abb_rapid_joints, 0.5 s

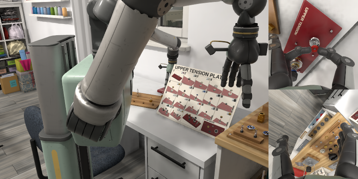R joints 155 18 -123 94 -84 59 60, 467 -131 376, 0 0 -100, 0 100 0, 126, tips 0 -75 145, 23 74 147, 0 74 147, -23 74 147. L joints -25 117 -28 61 -48 46 -27, 320 806 65, 0 0 -100, 27 96 0, 13, tips 0 19 129, 23 -89 140, 0 -11 130, -23 -88 141. Torso joints 565. Base. Camera 261 -788 629, -12 93 -35, 99 11 -4
T_ROB_R: MoveAbsJ [154.7,18.3,-123.2,93.9,-83.9,59.0,59.9], vmax, fine, tool0;
T_ROB_R: g_MoveTo 126.1;
T_ROB_R: Set_thumb [0.0,-75.3,145.1];
T_ROB_R: Set_index [23.0,73.6,146.7];
T_ROB_R: Set_middle [0.0,73.6,146.7];
T_ROB_R: Set_ring [-23.0,73.6,146.7];
T_ROB_L: MoveAbsJ [-24.6,116.9,-28.5,60.9,-48.1,46.3,-27.0], vmax, fine, tool0;
T_ROB_L: g_MoveTo 12.6;
T_ROB_L: Set_thumb [0.0,18.9,128.9];
T_ROB_L: Set_index [23.0,-89.1,140.0];
T_ROB_L: Set_middle [0.0,-11.3,130.4];
T_ROB_L: Set_ring [-23.0,-87.7,140.7];
Set_torso [565.2];
Set_base [0.0,0.0,0.0];

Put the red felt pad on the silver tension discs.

T_ROB_L: MoveAbsJ [-26.0,115.3,-27.5,60.9,-47.0,44.7,-26.5], vmax, fine, tool0;
T_ROB_L: g_MoveTo 0.0;
T_ROB_L: Set_thumb [0.0,16.7,127.8];
T_ROB_L: Set_index [23.0,-91.2,138.5];
T_ROB_L: Set_middle [0.0,-6.6,127.9];
T_ROB_L: Set_ring [-23.0,-87.4,140.9];
